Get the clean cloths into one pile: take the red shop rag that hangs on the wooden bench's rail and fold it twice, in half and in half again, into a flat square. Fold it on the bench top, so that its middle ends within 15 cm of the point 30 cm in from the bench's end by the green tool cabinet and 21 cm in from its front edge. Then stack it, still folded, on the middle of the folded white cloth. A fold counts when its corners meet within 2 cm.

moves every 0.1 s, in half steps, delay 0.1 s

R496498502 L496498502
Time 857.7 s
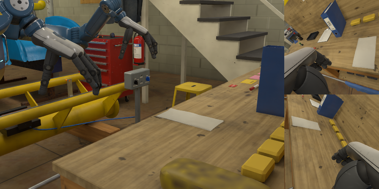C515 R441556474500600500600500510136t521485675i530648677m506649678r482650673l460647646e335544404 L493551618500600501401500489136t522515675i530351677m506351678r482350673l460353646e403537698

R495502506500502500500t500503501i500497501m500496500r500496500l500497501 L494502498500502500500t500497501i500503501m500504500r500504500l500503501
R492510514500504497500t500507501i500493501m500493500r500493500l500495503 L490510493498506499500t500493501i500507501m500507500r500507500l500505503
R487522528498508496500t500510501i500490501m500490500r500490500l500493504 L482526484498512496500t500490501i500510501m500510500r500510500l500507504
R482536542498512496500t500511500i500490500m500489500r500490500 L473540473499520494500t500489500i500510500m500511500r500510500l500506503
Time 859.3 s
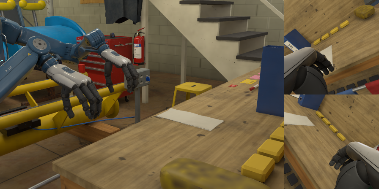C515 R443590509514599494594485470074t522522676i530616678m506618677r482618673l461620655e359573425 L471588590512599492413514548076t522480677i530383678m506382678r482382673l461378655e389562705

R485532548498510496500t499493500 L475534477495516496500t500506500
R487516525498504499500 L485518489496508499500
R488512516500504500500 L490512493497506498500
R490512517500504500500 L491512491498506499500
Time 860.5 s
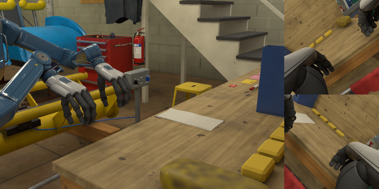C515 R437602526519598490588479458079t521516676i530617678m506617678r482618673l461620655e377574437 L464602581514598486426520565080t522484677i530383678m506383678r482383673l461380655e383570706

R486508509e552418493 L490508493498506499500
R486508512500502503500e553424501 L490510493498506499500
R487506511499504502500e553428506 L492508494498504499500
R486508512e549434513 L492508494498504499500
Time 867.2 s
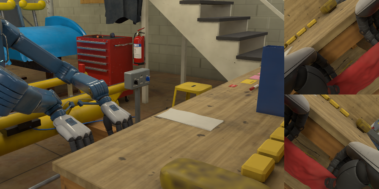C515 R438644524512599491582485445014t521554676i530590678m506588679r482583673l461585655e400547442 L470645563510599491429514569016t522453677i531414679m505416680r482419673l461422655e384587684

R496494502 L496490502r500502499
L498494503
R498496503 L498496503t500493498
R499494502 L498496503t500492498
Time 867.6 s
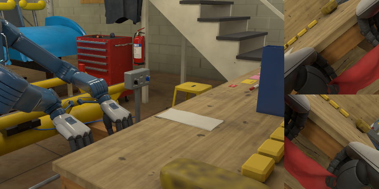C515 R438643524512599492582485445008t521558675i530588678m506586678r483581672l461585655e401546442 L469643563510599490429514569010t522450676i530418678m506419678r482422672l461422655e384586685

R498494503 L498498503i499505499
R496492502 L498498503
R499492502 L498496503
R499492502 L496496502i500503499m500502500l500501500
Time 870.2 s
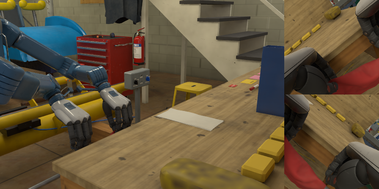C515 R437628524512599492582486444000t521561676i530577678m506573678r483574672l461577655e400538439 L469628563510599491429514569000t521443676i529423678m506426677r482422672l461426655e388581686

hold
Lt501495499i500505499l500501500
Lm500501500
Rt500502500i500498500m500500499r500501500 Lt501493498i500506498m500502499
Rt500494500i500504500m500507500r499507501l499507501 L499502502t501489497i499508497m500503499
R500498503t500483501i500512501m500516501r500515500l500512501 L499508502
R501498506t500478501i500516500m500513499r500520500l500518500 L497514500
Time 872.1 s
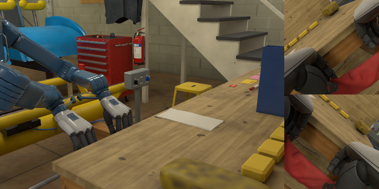C515 R439641525511599492582486445036t521538676i530595678m506595678r482596673l461599655e402545443 L470638563510599491429514569000t521443676i530424678m505428677r482422672l461427655e386585685

R497520500
R500512500
R499508502
hold
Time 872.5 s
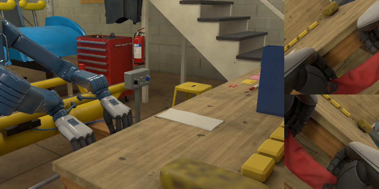C515 R439646525511599492582486445036t521538676i530595678m506595678r482596673l461599655e402547444 L470638563510599491429514569000t521443676i530424678m505428677r482422672l461427655e386585685

hold
hold
Rt500502500i500498500m500498500r500497500l500497500
Rt500505500i500495500m500495500r500495500l500495500
Rr500495500l500495500
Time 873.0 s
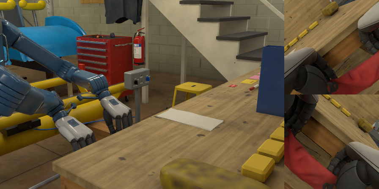C515 R439646525512599492582486445034t521539676i530594678m506594678r482594673l461597655e402548444 L470638563510599491429514569000t521443676i530424678m505428677r482422672l461427655e386585685

Rt500504500i500495500m500495500r500495500l500494500
Rt500504500i500494500m500495500r500495500l500494500
Ri500494500m500495500r500495500l500494500
Rt500504500i500492499m500494500r500495500l500494500
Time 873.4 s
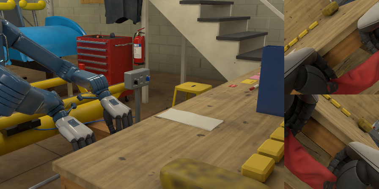C515 R440646525512599492582486444024t522544677i530591679m506589678r482588673l461590655e402548444 L470638563510599491429514569000t521443676i530424678m505428677r482422672l461427655e386585685

Rt500504500i499497499m500494499r500495500l500494500
Rt500504500m500493499r500495500l500494500
Rt500504500m500498499r500494500l500494500
Rt500504500i500498499r500499499l500494500
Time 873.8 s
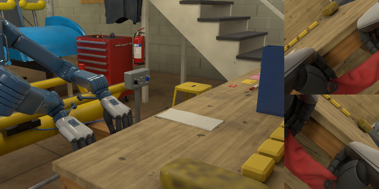C515 R440646525512599492582486445018t522549677i530589679m506587679r482584673l460582656e402548444 L470638563510599491429514569000t521443676i530424678m505428677r482422672l461427655e386585685

Rt500504500l501494499
Rt500505500l501494499
Rt500506500
Rt500507499
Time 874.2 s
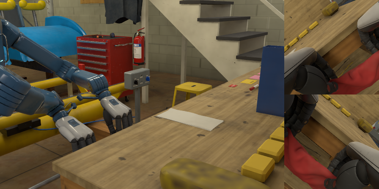C515 R440646525512599492582486445017t522551677i530591679m506588679r482585673l461574655e402548444 L470638563510599491429514569000t521443676i530424678m505428677r482422672l461427655e386585685

Rt500506498i500495499m500495498l500510500
Rt500510497i500492499m500493498l500510500
Ri500492498
Rt500510497
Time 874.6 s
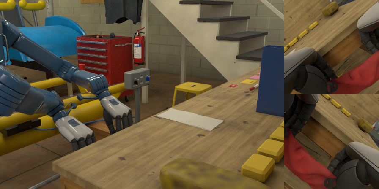C515 R440646525512599492582486445017t522551677i530591679m505588679r482585673l461582655e402548444 L470638563510599491429514569000t521443676i530424678m505428677r482422672l461427655e386585685

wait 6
R495496504
R495494504
R495492504
R495490504
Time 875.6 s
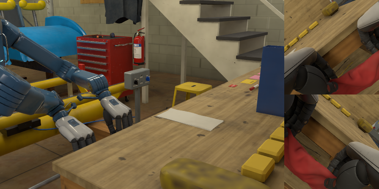C515 R440646525512599492582486445017t522551677i530591679m505588680r482585673l461583655e402548444 L470638563510599491429514569000t521443676i530424678m505428677r482422672l461427655e386585685

R496490502
R496490502
R496490502
R498490503
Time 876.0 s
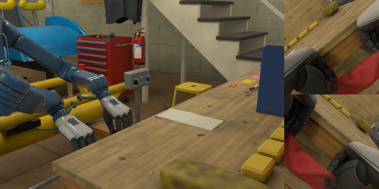C515 R439645525512599492582486445016t522552677i530590679m505588680r482583672l461583655e401547443 L470638563510599491429514569000t521443676i530424678m505428677r482422672l461427655e386585685

R498492503e506492502
hold
R497496500
R497496500
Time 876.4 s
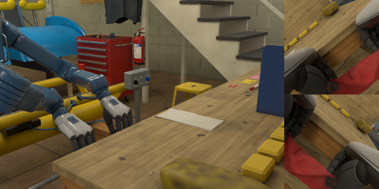C515 R439643525512599492582486445009t521556676i530587678m505585679r482583672l461583655e402546443 L470638563510599491429514569000t521443676i530424678m505428677r482422672l461427655e386585685

R497494500
R499494502
R499494502
R499492502
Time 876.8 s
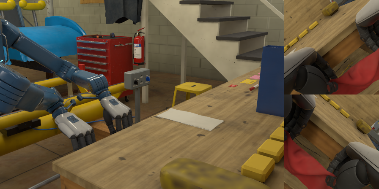C515 R439642525512599492582486445002t522560675i530584677m505583678r482583672l461583655e402546443 L470638563510599491429514569000t521443676i530424678m505428677r482422672l461427655e386585685

R499492502
R499492502l500499500
R497492500t500501500
R497492500
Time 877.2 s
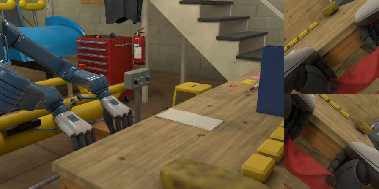C515 R439641525512599492582486445000t522561675i530583677m506582678r482583672l461583655e402545443 L470638563510599491429514569000t521443676i530424678m505428677r482422672l461427655e386585685

R499492502
R498492503i500499500
R498490503
R499490502
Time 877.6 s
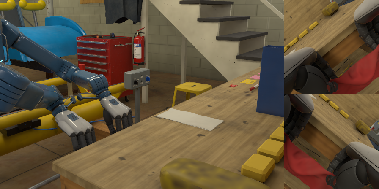C515 R439640525512599492582486445000t522562675i530583677m506582678r482583672l461582655e402545442 L470638563510599491429514569000t521443676i530424678m505428677r482422672l461427655e386585685

R499490502t500501500m500499500
R497492500
hold
R499496502i500499500l500499500
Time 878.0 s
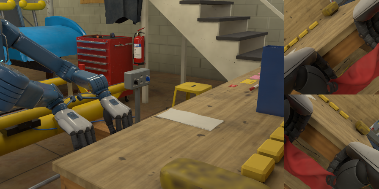C515 R439638525512599492582486445000t522562675i530583677m506581678r482583672l461582655e402544442 L470638563510599491429514569000t521443676i530424678m505428677r482422672l461427655e386585685

Rm500499500
hold
Rt500501500
Ri500499500
Rt500504498i500497499m500499499r500499500 L499496502
R497492500t501507498i500496499m500498499l500499500 L499490502
R497482500 L499482502
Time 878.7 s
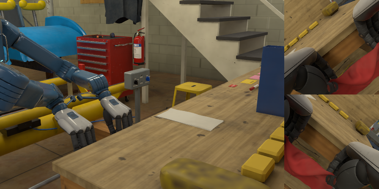C515 R439638525512599492582486445000t522562675i530582677m506580677r482583672l461581655e402544442 L470638563510599491429514569000t521443676i530424678m505428677r482422672l461427655e386585685

R496470499r500499500e502482494 L499470504
R496458499i499495499e502478494 L501458506
R496444499m500498500e500474490 L502444504
R497434498t500506497r500499500e498470489 L500434503
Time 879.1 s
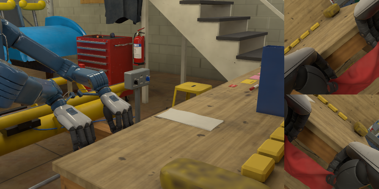C515 R439632525512599492582486445000t522563675i530583678m505579677r482582672l461580655e401541441 L470632563510599491429514569000t521443676i530424678m505428677r482422672l461427655e387583686

R498424499t501507497l500499500e500464490 L499426502
R497422500i500494498m500498499e500464490 L499422502
R497424500r500499500e500464490 L499424502
R497434500e500468490 L499432502
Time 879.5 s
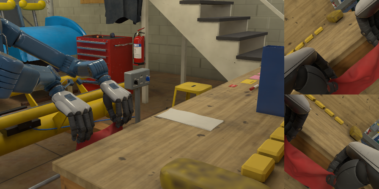C515 R439617525512599492582486444000t522563675i530582678m505578677r482581672l461580655e401534438 L470617564510599491429514569000t521443676i530424678m505428677r482422672l461427655e391577687

R497452500e501478498 L498452503
R499470502r500499500e502484497 L498470503
R499486502e501494498 L499486502
hold
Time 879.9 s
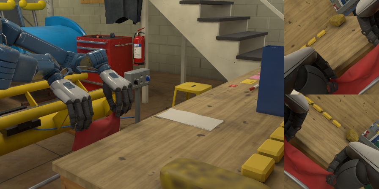C515 R438606524512599492582486444000t522563675i530582678m505578677r482580672l461579655e401528436 L470607564510599491429514569000t521443676i530424678m505428677r482422672l461427655e394572688

Rr500499500
hold
hold
Rr500499500
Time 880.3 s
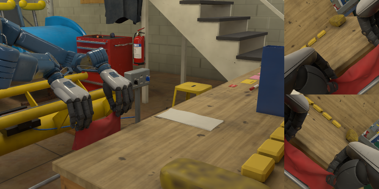C515 R438606524511599492582486444000t522563675i530582678m505578677r482579672l461579655e401528436 L470606564510599491429514569000t521443676i530424678m505428677r482422672l461427655e394572688

hold
hold
Rr500499500
hold
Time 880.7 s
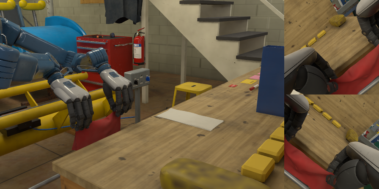C515 R438606524511599492582486444000t522563675i530582678m505578677r482578672l461579655e401528436 L470606564510599491429514569000t521443676i530424678m505428677r482422672l461427655e394572688

hold
Rr500499500
hold
R495496494 L495496494
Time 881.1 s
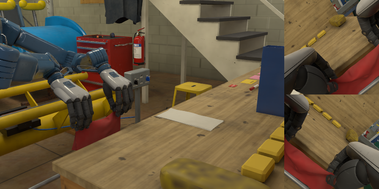C515 R438606524511599492582486444000t522563675i530582678m505578677r482577672l461579655e401528436 L470606564510599491429514569000t521443676i530424678m505428677r482422672l461427655e394572688

R491496481r500499500 L491496481
R484498461 L484496461
R477498439 L479498443
R479498423r500499500e424484435 L474498427
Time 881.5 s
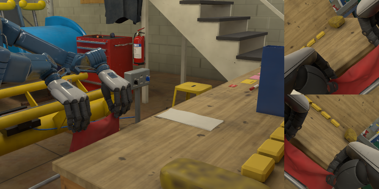C515 R436606518511599492582486444000t522563675i530582678m505578677r482576672l461579655e396528432 L469606558510599491429514569000t521443676i530424678m505428677r482422672l461427655e395572684

R485498418e415478434 L473498421
R494496419e413478440 L479498423
R497496422 L491496427
R505498427r500501500 L510496431e522492432
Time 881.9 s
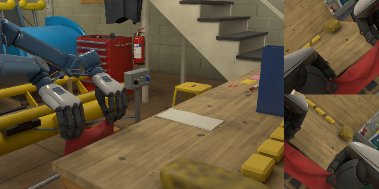C515 R434606500511599492582486445000t522563675i530582678m505578677r482575672l461579655e378524417 L465606540510599491429513569000t521443676i530424678m505428677r482422672l461427655e399574671

R515498434 L534500436e522484432
R536498440 L553500440
R556500442 L564498442
R567500445r500499500 L569498446
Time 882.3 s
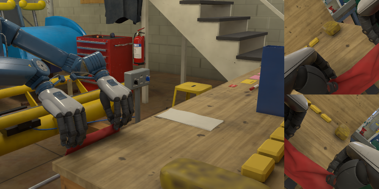C515 R440607485511599492582487445000t522563675i530582678m505578677r482576672l461579655e363521409 L473607526509599492429512569000t521443676i530424678m505428677r482422672l461427655e404571656

R568498443 L569500446e520468428
R566498446 L566500446e528444434
R565498448 L563498447e528428437
R558500453r500501500 L558498453e523428438
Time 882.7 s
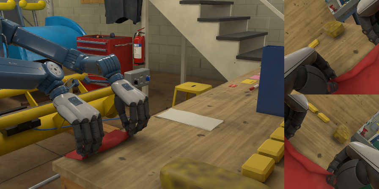C515 R456607473510599492582487445000t522563675i530582678m505578677r482575672l461579655e359520407 L489608513508599492429512570000t521443676i530424678m505428677r482422672l461427655e410562640

R549504459 L551502460e515436442
R542506466 L542504469e509446447
R534506473 L535504476e500470448
R523506482r500499500 L526502484e494488457
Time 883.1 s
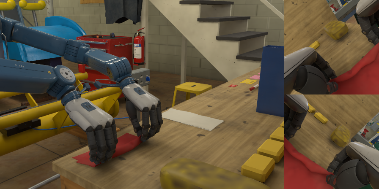C515 R467609463510599492582487445000t522563675i530582678m505578677r482576672l461579655e359519407 L500609505509599492429512570000t521443676i530424678m505428677r482422672l461427655e414547627

R514504491 L517502490
R507500497500500497500 L508498496
hold
Rr500501500 L498496503
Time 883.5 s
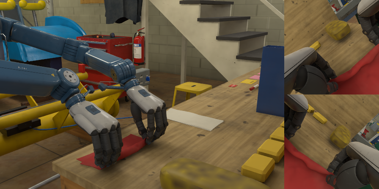C515 R470610461511599492582487445000t522563675i530582678m505578677r482575672l461579655e360519407 L503610502509599491429513569000t521443676i530424678m505428677r482422672l461427655e414545621

hold
L498498503498500499500
hold
Rr500499500
